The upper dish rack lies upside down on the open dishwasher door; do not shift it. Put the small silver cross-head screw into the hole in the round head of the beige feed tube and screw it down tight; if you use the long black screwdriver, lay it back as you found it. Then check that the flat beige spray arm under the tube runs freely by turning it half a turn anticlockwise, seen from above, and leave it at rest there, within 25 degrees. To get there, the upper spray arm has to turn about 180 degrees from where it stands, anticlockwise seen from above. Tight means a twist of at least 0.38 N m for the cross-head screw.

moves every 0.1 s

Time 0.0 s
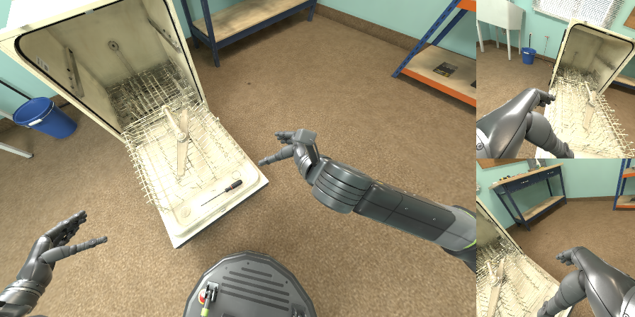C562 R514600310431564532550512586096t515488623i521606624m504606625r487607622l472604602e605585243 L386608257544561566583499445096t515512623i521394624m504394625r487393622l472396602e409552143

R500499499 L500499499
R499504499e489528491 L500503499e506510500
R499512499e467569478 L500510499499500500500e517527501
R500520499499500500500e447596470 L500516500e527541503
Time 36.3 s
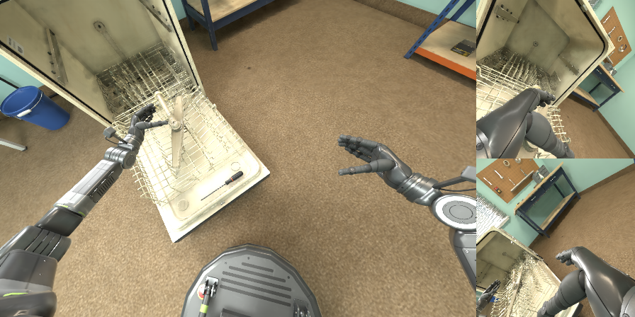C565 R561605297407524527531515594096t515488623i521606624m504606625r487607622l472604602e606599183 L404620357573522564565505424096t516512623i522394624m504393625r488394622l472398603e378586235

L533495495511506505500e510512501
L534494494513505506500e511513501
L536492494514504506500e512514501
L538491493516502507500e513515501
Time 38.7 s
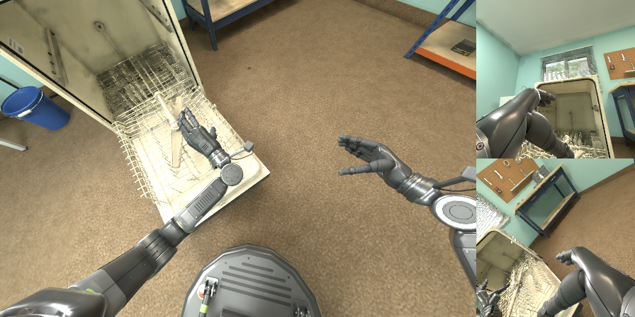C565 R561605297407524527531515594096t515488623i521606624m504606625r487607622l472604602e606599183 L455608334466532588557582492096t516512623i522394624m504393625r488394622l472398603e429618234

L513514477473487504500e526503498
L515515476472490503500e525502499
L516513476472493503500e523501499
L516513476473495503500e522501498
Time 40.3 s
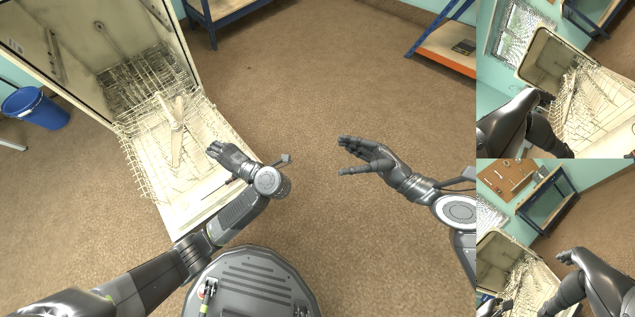C565 R561605297407524527531515594096t515488623i521606624m504606625r487607622l472604602e606599183 L474622303448584515550544426096t516512623i522394624m504393625r488394622l472398603e453618231

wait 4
L499499500
L498500500
hold
hold
hold
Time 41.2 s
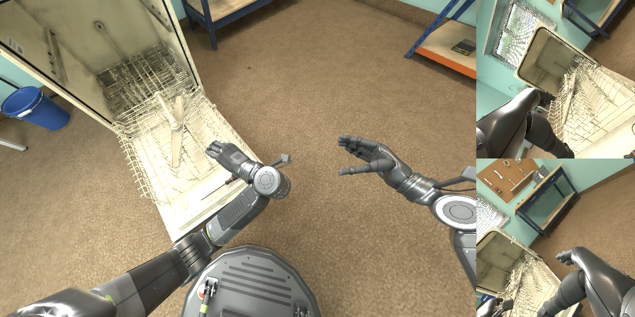C565 R561605297407524527531515594096t515488623i521606624m504606625r487607622l472604602e606599183 L474623303448584515550544426096t516512623i522394624m504393625r488394622l472398603e453618231

L502519502499502495500t499495501i499509501m500506500r500505500l500505503e490500504
L505539505498503490500t499490501i499515501m500511500r500511500l500510505e486502500
L505550506498503487500t500487501i500514501m500512500r500511500l500510505e488503492
L505548505498503486500t500487500i500512500m500512500r500511500l500511503e493503487
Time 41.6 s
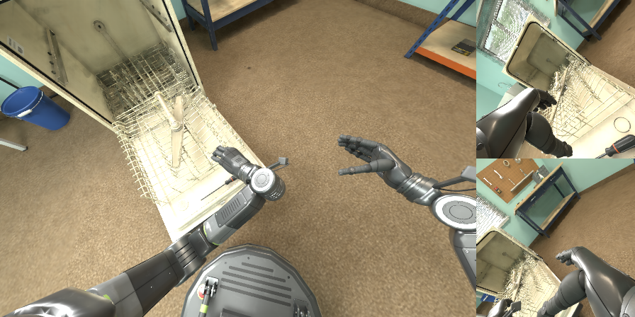C565 R561605297407524527531515594096t515488623i521606624m504606625r487607622l472604602e606599183 L476636305458590515552537423082t515502624i521408625m504403625r488403622l472407608e449619230

L505547504498504486500t500488500i500512500m500512500r500511500l500511501e492502487
L504547505498504487500t500488500i500511500m500512500r500511500l500508500e491502490
L502547505499503490500t500488500i500504500m500512500r500511500l500505500
L500545506500502493500t500496500i500505500m500505500r500506500l500504500
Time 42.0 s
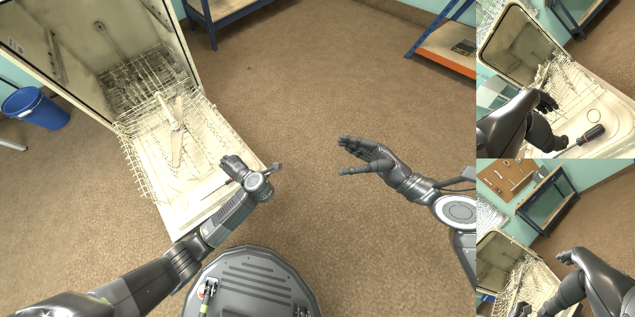C565 R561605297407524527531515594096t515488623i521606624m504606625r487607622l472604602e606599183 L479656307475596514554526420053t515487624i521421626m504418625r488417622l473418609e446620226

L498543506500501496500t500497500i500503500m500505500r500505500
L497541506t500501500i500501500m500501500r500504500
L498540505t500490499i500504499m500504499
L498537504t500499500i500501500m500501500
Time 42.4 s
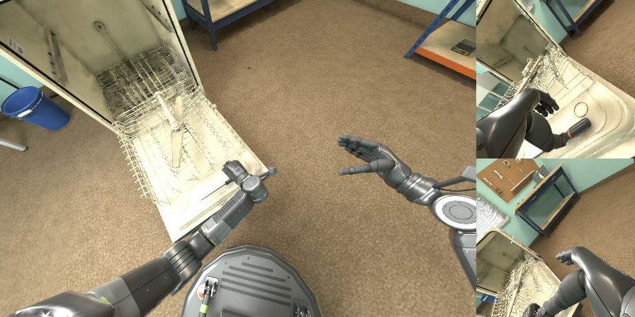C565 R561605297407524527531515594096t515488623i521606624m504606625r487607622l472604602e606599183 L478674309478597514554524419046t515484624i521423625m504423625r488423622l473421609e447620226

L498524502t500493499i500504499m500503499
Lt500502500i500499500m500500501
hold
Lm500499500
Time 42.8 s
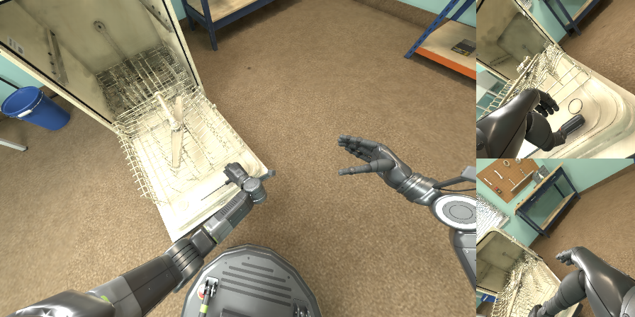C565 R561605297407524527531515594096t515488623i521606624m504606625r487607622l472604602e606599183 L478680310478597514554524419042t515482624i521425625m504424626r488423622l473421609e448620227

hold
L499505501499500498500
L497514503498500494500e495500506
L496522505497501491500
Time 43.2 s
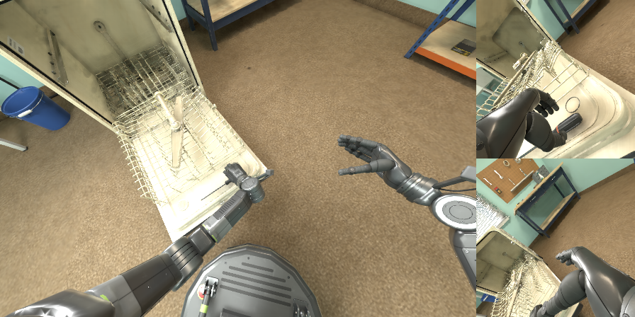C565 R561605297407524527531515594096t515488623i521606624m504606625r487607622l472604602e606599183 L477684311483598512555520419043t515482624i521424625m504424625r488423622l473421609e447619228

L495523505496501490500
L497520504496501491500
L498514503497500494500
L498511501498500496500
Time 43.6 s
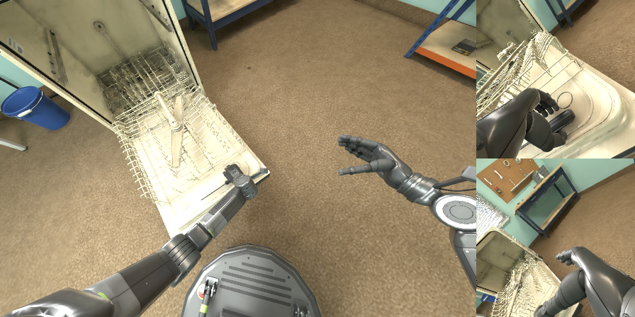C565 R561605297407524527531515594096t515488623i521606624m504606625r487607622l472604602e606599183 L476692312493599508556510418043t515482624i521424625m504424625r488423622l473421609e445619230

L499509500498500497500
L498507500
L499504499499500499500t500503500
Lt500505501
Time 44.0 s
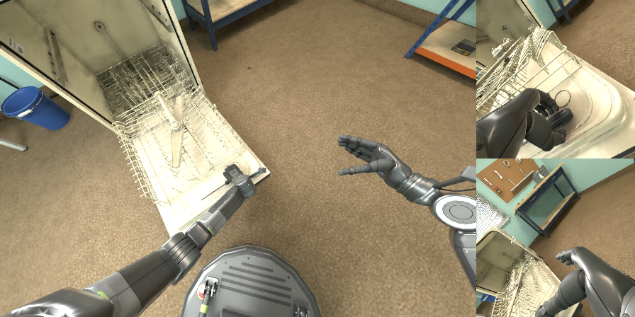C565 R561605297407524527531515594096t515488623i521606624m504606625r487607622l472604602e606599183 L476694313496600506556507418040t515478623i521424625m504424625r488423622l473421609e445619231

L500501498t499506501
Lt499507501
Lt499508501
L500504498t499509501
L500506498t499510501
hold
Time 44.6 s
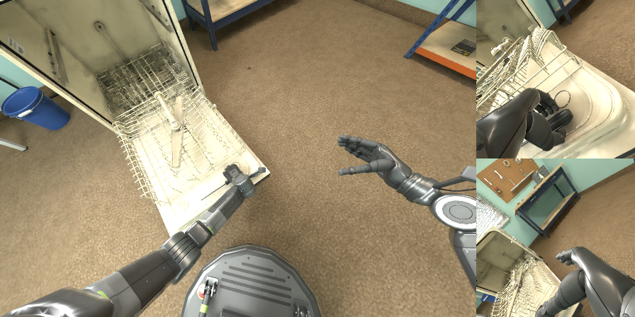C565 R561605297407524527531515594096t515488623i521606624m504606625r487607622l472604602e606599183 L476695313496600506556507418040t515478624i521424625m504424625r488423622l473421609e445619232

Lt500511501
Lt500512501
Lt500513501
Lt500514501
Lt500501501i500504500m500504500r500506500l500506500
Lt500499501
Lt500499501i500504500m500504500r500506499l500506500
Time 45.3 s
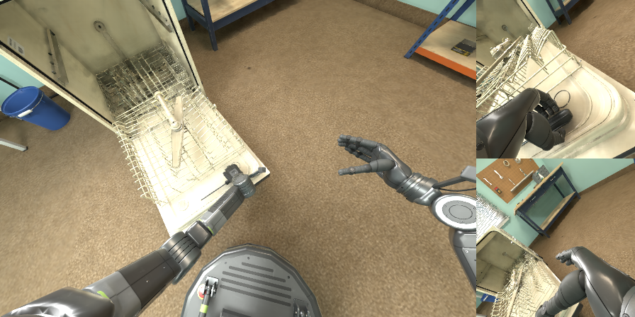C565 R561605297407524527531515594096t515488623i521606624m504606625r487607622l472604602e606599183 L476695313497600506556507418035t514476624i521427625m504426625r488428622l472426609e445619232

Lt501499500i500504500m500504500r499506500l500505500
Lt501498500i500504500m500504500r499505500l500505500
Li500504500m500504500r500505500l500505500
Li500504500m500504500r500499500l500505500
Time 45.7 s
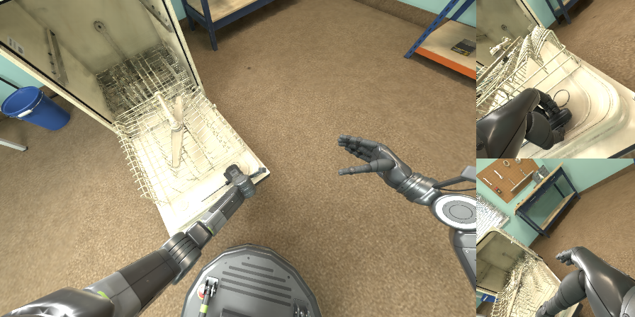C565 R561605297407524527531515594096t515488623i521606624m504606625r487607622l472604602e606599183 L476695313497600506556506417028t514475624i521432625m504431625r487433622l472432609e445619232

Lt501503501i500504500m500504500l500505500
Li500499500m500504500l500505500
Lm500505500l500505500
Lt501494499i500504499m500501499r500502499l501500500
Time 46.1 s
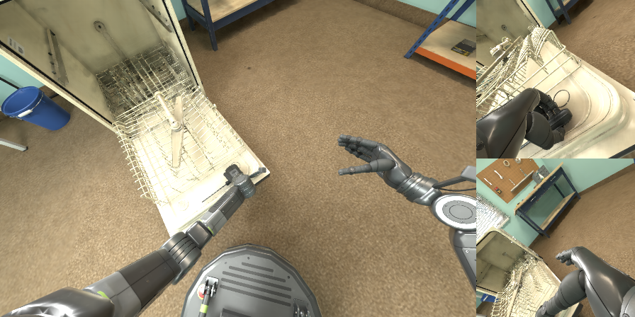C565 R561605297407524527531515594096t515488623i521606624m504606625r487607622l472604602e606599183 L476695313497600506556507418027t514475624i521432625m504435625r487432622l472438609e445619232

Lt502480495i500512497m500504498r501504499l500499500
Lt504467488i499518495m501507497r501505499
Lt505465486i499517494m501509496
L499497500t503475489i499517494m501510496r500504499l501503500
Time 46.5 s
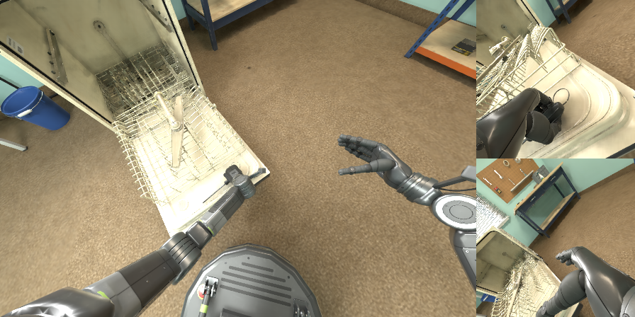C565 R561605297407524527531515594096t515488623i521606624m504606625r487607622l472604602e606598183 L476696312496600505556507418000t517453618i520444622m504441622r488436621l472437609e445619231

L500492499t501488496i500515495m500506499r500503499
Lt500489496i500516494
L499497499t501487494i500517493m500503500r500502500l500503499
Lt501485493i499517493m500505499
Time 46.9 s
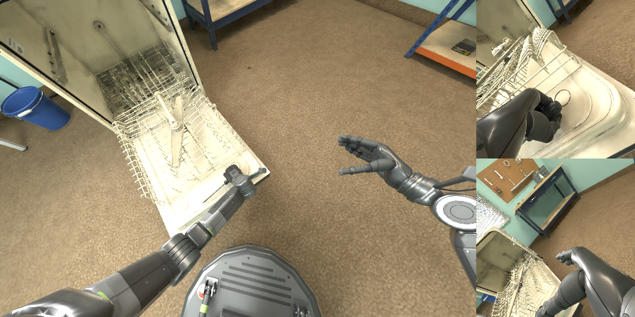C565 R561605297407524527531515594096t515488623i521606624m504606625r487607622l472604602e606598183 L476694312496600506556507418000t516453619i523447623m505447622r488439620l473439609e445619231

Lt501484493
Lt502484493i494510496m500504499r500502500l501502500
Lt499512501i498501500m500499500r500499500l499501500
Lt500514500i501499500r500499500
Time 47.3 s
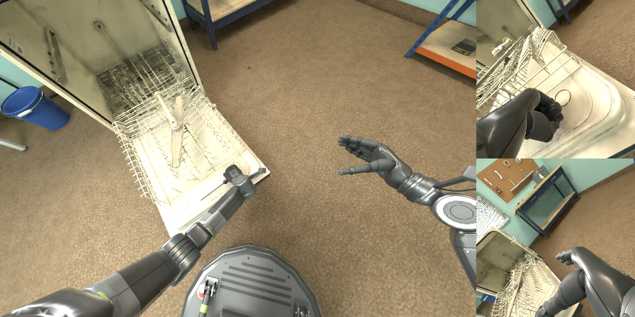C565 R561605297407524527531515594096t515488623i521606624m504606625r487607622l472604602e606598183 L476694312496600506556507418000t514454619i523450623m504448622r488441620l473440609e445619231

Lt502513499i503501499r500499500
Lt501514499
Lt500512501
Lt500505502
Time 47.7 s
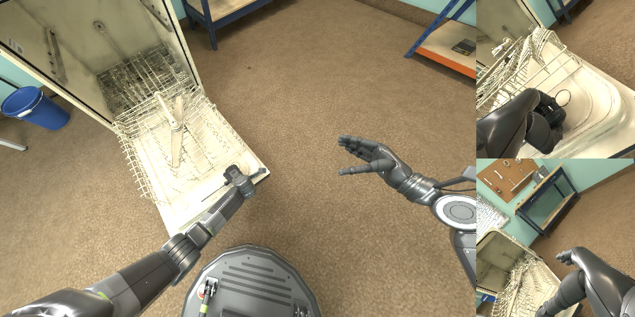C565 R561605297407524527531515594096t515488623i521606624m504606625r487607622l472604602e606598183 L476694312496600506556507418008t515472618i526451622m504448622r488440620l472440609e445619231

Lt502493503
Lt502490503
Lt502489502
Lt502483498
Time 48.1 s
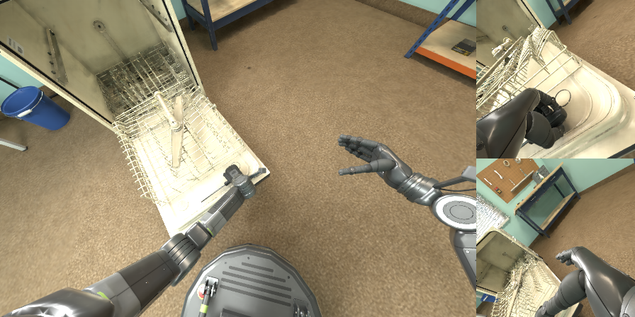C565 R561605297407524527531515594096t515488623i521606624m504606625r487607622l472604602e606599183 L476694312496600506556507418007t516469623i527449622m504446623r488440620l471440609e445619231

Lt503476492m500502499
Lt503474487
Lt502479487i497506498l500499500
Lt500486488i494511495m501511493r500509499l501501500
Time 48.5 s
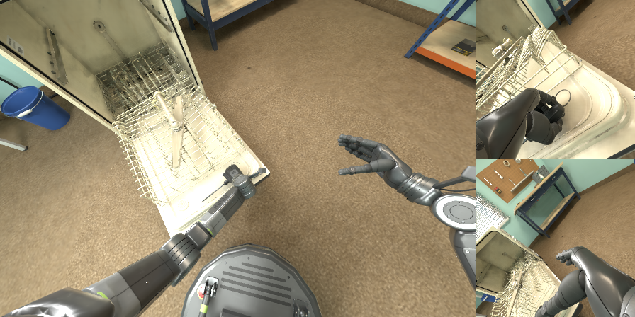C565 R561605297407524527531515594096t515488623i521606624m504606625r487607622l472604602e606599183 L476694312496600506556507418000t518457619i529445624m504447622r488439621l471437609e445619231

Lt499491489i493513494m501513491r501514494
Lt498498495i494511495m500512491l501504499
Lt497507502i496508495m500512490l500501500
Lt498504504i496508496m501511490r500503498
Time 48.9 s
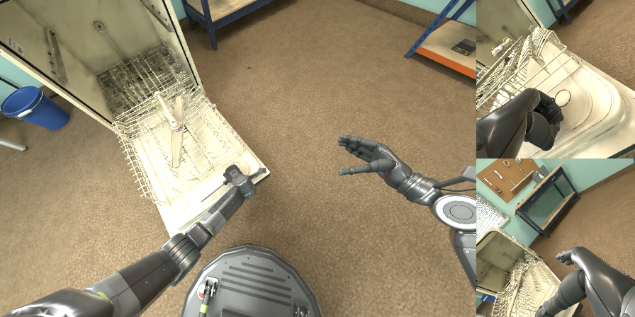C565 R561605297407524527531515594096t515488623i521606624m504606625r487607622l472604602e606599183 L476694312496600506556507418000t516457613i524452620m505458615r489452615l472440609e445619231

Lt499500503i497507496m500511490r500502498
Lt501494501m500511489r500502498
Lt501491500r500502499
Lt502489499m500510489r500504498
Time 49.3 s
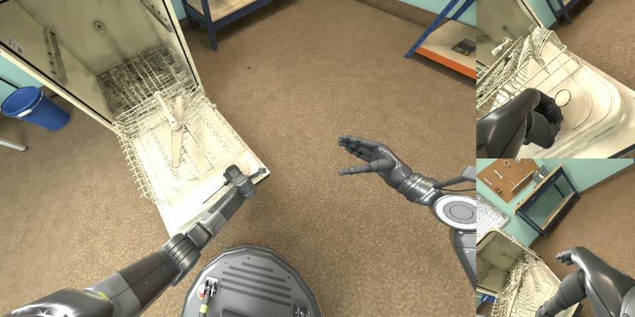C565 R561605297407524527531515594096t515488623i521606624m504606625r487607622l472604602e606599183 L476694312496600506556507418000t516456616i524452621m505464609r489454613l471439609e445619231

Lt502491500m500509489
Lt501497501m501509488
Lt499505503
Lt498507501m501509488
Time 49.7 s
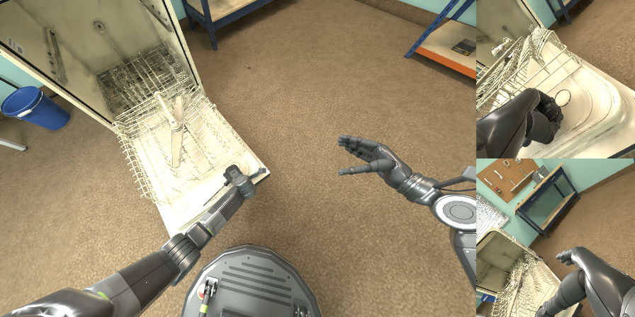C565 R561605297407524527531515594096t515488623i521606624m504606625r487607622l472604602e606599183 L476694312496600506556507418000t516455618i524450622m505466607r489457612l471439609e445619231

hold
Lt498505501m501508489
hold
Lt498504502m501507489
Lt496522505
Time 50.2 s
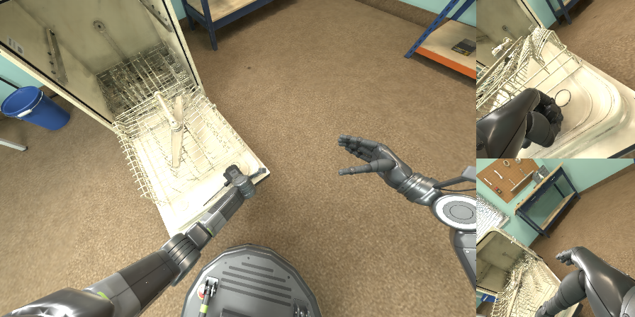C565 R561605297407524527531515594096t515488623i521606624m504606625r487607622l472604602e606599183 L476694312496600506556507418000t516457617i524451621m506469605r489458612l471439609e445619231

Lm501508489
Lm501507489
Lt495514503
Lt495509502m501504493
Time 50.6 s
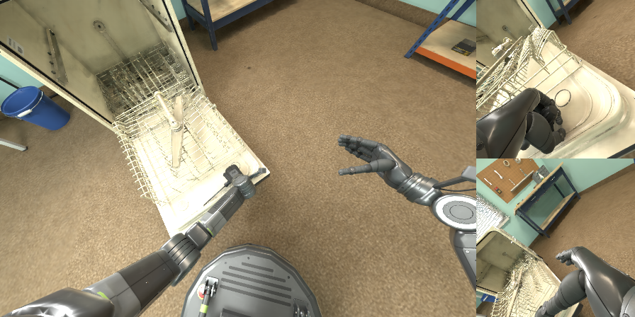C565 R561605297407524527531515594096t515488623i521606624m504606625r487607622l472604602e606599183 L476694312496600506556507418000t515478622i521459617m506474598r489458612l471439609e445619231

Lt496507501m501505492
Lt497509501m501505492
Lt497510501m501505491
Lt498511501m501505491
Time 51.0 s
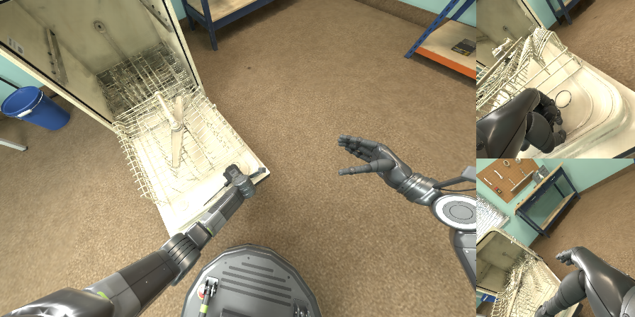C565 R561605297407524527531515594096t515488623i521606624m504606625r487607622l472604602e606599183 L476694313496600506556507418000t515481623i521459616m506476595r489458612l471439609e445619231

Lt498511501m501505491
Lt499512500m501504491
Lt499513500m501504490
Lt499513500m501504491
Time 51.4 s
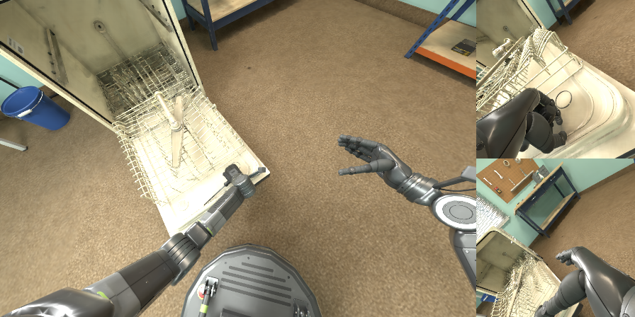C565 R561605297407524527531515594096t515488623i521606624m504606625r487607622l472604602e606599183 L476694313496600506556508418000t515483623i521459616m507479589r489458612l471439609e445619231

Lt499514499i499501498m500500496r501502497
Lt498516500i499504496m499496499r502511490
Lt497520500i499505495
Lt495520500i499505495r501510490
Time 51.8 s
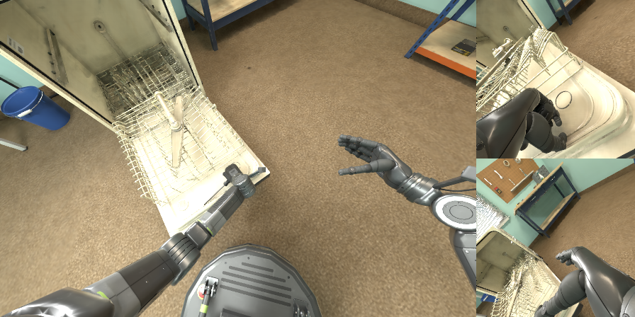C565 R561605297407524527531515594096t515488623i521606624m504606625r487607622l472604602e606599183 L476693313496600506556508418001t514485623i520463613m506476587r490466604l471439609e445619231

Lt495518500i499504495r501509489
Lt496514500i500503496r501508489
Lt497513500i500502496r501506490
Li500502496r502506488
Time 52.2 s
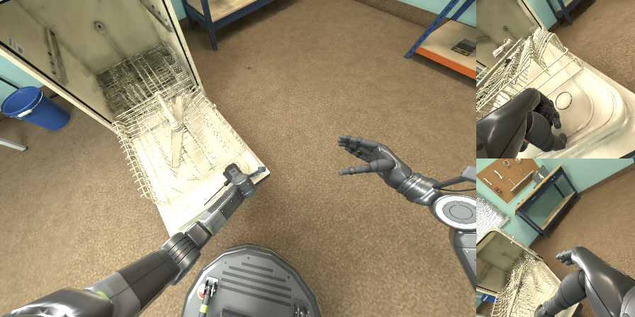C565 R561605297407524527531515594096t515488623i521606624m504606625r487607622l472604602e606599183 L476693313496600507556508418000t513485624i519467607m506475587r491476591l471439609e445619231

Li500501496r503505488
Li500501496r503504488
Li500501496r501501492
Lt497515499i500501495r500500497
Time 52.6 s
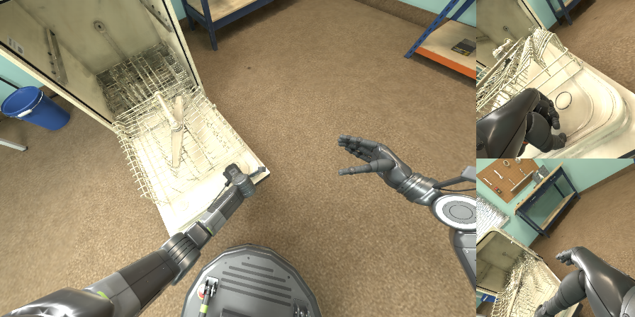C565 R561605297407524527531515594096t515488623i521606624m504606625r487607622l472604602e606599183 L476693313496600506556508418000t513485624i519469601m506475587r494481577l471439609e445619231

Lt498516499i500501495r499499501
Li500501495
Lt499516500i500501495
Lt501517500i500501495r500500499
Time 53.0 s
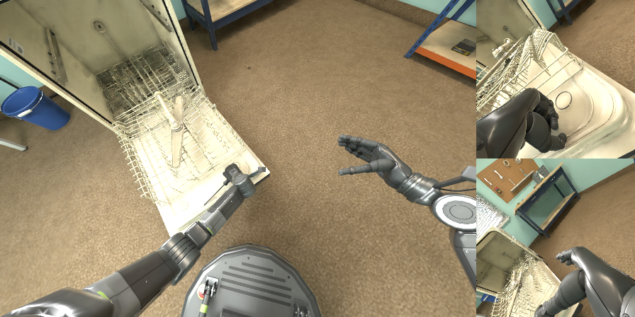C565 R561605297407524527531515594096t515488623i521606624m504606625r487607622l472604602e606599183 L476693313496600506556508418000t513485624i519470595m506475587r493480579l471439609e445619231

Li500500495
Li500500495
Li500500495
Lt500514499i500499498m500498500r500499498l501500500
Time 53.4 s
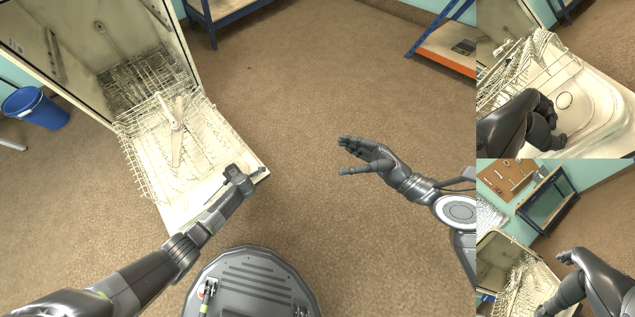C565 R561605297407524527531515594096t515488623i521606624m504606625r487607622l472604602e606599183 L475693313496600506556508418000t514486624i519470587m506475587r493479578l472439609e445619231

Lt500514500i500500496m500498497r499497498l504512496
Li500499496m500498497l504512496
Li500500495m500499496l505511495
Li500499496m500498496l505510494
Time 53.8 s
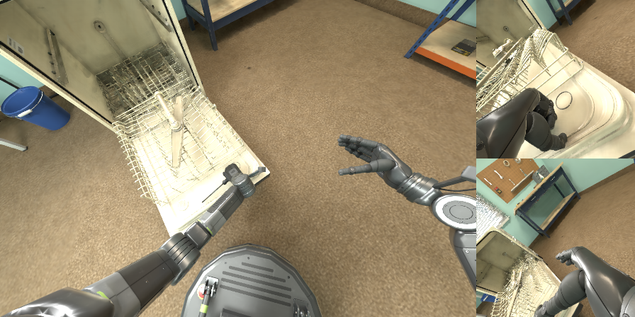C565 R561605297407524527531515594096t515488623i521606624m504606625r487607622l472604602e606599183 L476693313496600506556508418000t514485624i519470582m506473583r492476577l477452604e445619231

Lt499515500i500499496m500498496l504510494
Li500499496m500498496r500501500l504510493
Li500499496m500498496l504509492
Li500498496m500498496l504508492
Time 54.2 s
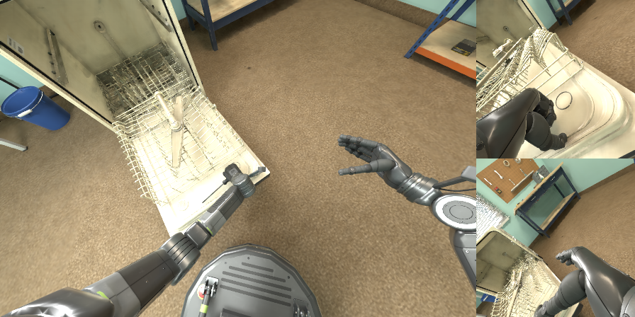C565 R561605297407524527531515594096t515488623i521606624m504606625r487607622l472604602e606599183 L476693313496600506556508418001t513485624i519468577m506470577r493477576l481464596e445619231

Li500498496m500498496l502509491
Lt500515499i500498496m499498495r499498500l502508491
Li500498496l503507491
Li500498496m499498495l503503494
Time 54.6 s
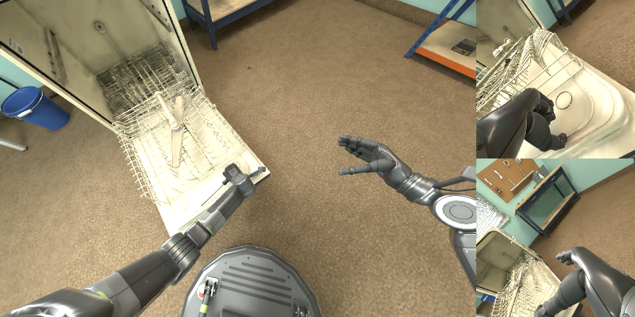C565 R561605297407524527531515594096t515488623i521606624m504606625r487607622l472604602e606599183 L476693313496600506556507418004t514485624i519465572m505468573r492476575l482473586e445619231

Li501498497m499498496l503500495
L502500496i501498497m500498496
L502490496i501498497m501498496l503499496
L502478495i500498497m502498496l504500495
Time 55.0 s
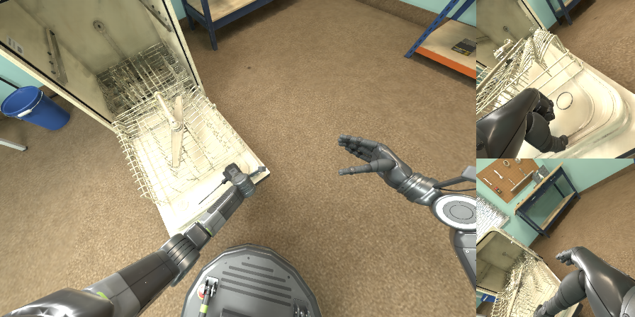C565 R561605297407524527531515594096t515488623i521606624m504606625r487607622l472604602e606598183 L476691312496600506556507418014t514493624i520463569m505466570r492476576l482473582e444619230

L502466494501500500500
L502457494503499500500i500497497m500497497l503501495e492501490
L503452492504498499500l502501495e493501490
L503449492504497499500i500498496m499497497e496501490
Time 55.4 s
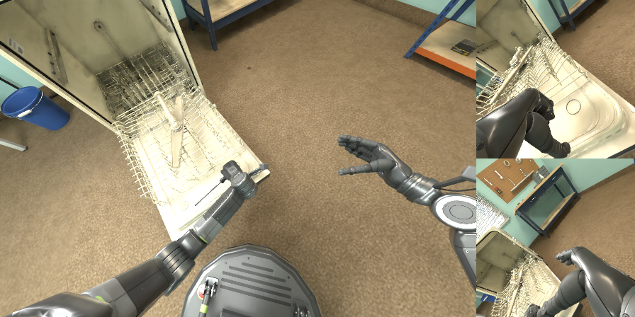C565 R561605297407524527531515594096t515488623i521606624m504606625r487607622l472604602e606599183 L477673310497599510558510419022t513500623i520462569m505465570r492476575l482474578e441620225

L500447495506495499500i500498495m499498496e499501492
L496448499508494499500i500499495m499498495
L492448503511492499500i500499495m500498495
L489448506514490498500
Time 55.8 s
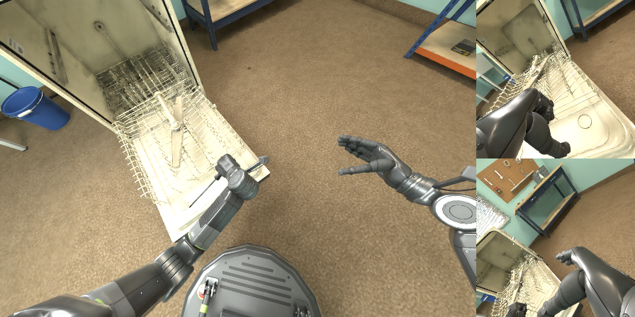C565 R561605297407524527531515594096t515488623i521606624m504606625r487607622l472604602e606599183 L475652311497597523565519427021t513500623i520463567m505465568r492476575l482474577e440620222

L487448509515488497500
L486448510515488497500
L486447511516488498500e504499510
L486446511516488498500e504499513
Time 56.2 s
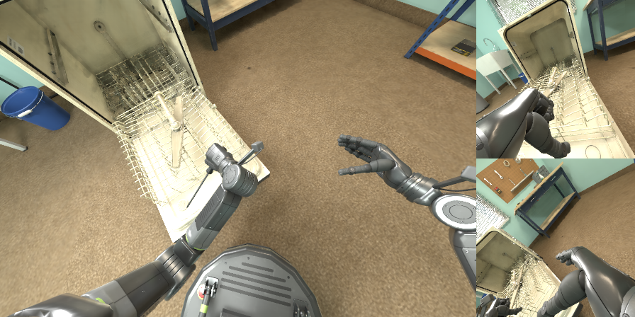C565 R561605297407524527531515594096t515488623i521606624m504606625r487607622l472604602e606599183 L470630316495590543577531445021t514500624i520463567m505465568r492476575l482474577e442620223

L485447513516489498500
L482450515516489498500
L477455519515489498500
L472461523515489498500
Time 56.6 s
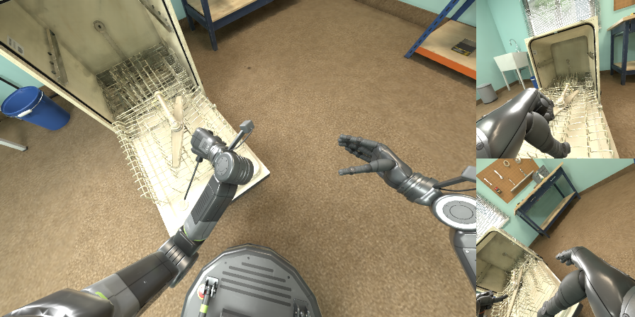C565 R561605297407524527531515594096t515488623i521606624m504606625r487607622l472604602e606599183 L462610323490579561586538465022t513500623i520463567m505465568r492476575l482474577e443619230

L467467527515489498500
L465472530514490498500e487493525
L464475531514490497500e477490531
L464476530514490497500e478489530
